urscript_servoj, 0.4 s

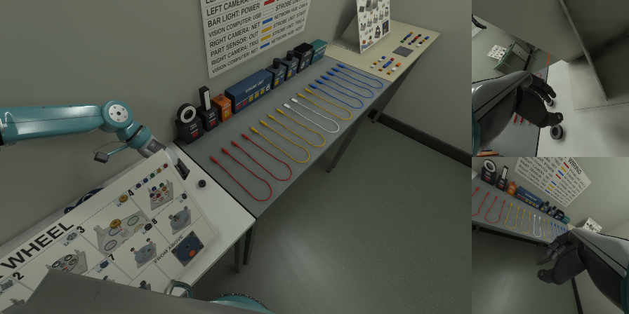R joints 41 56 5 99 70 -98 -12, 472 -439 343, 0 0 -100, 92 39 0, 34, tips 15 22 124, 24 71 125, 6 71 125. L joints 77 58 -101 89 122 -52 -83, 422 261 87, 0 0 -100, 8 100 0, 35, tips 15 -22 124, 24 -72 125, 6 -72 125. Torso joints 370. Base. Head 10 52. Camera 122 13 619, 60 11 -79, 18 -98 0
servoj([0.7112, 0.9783, 0.0791, 1.7229, 1.2298, -1.7158, -0.2034]) # right
rq_move(164) # right
set_thumb([0.015, 0.022, 0.124]) # right
set_index([0.024, 0.071, 0.125]) # right
set_middle([0.006, 0.071, 0.125]) # right
servoj([1.3417, 1.0057, -1.7616, 1.5485, 2.1247, -0.9024, -1.4486]) # left
rq_move(163) # left
set_thumb([0.015, -0.022, 0.124]) # left
set_index([0.024, -0.072, 0.125]) # left
set_middle([0.006, -0.072, 0.125]) # left
set_torso([0.370])
set_base([0.000, 0.000, 0.0000])
set_head([0.1806, 0.9093])

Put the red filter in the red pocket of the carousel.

set_thumb([0.015, 0.022, 0.125]) # right
set_index([0.023, 0.071, 0.125]) # right
set_middle([0.006, 0.072, 0.126]) # right
servoj([1.3644, 1.1192, -1.8231, 1.6209, 2.0327, -0.6140, -1.0404]) # left
set_thumb([0.014, -0.022, 0.125]) # left
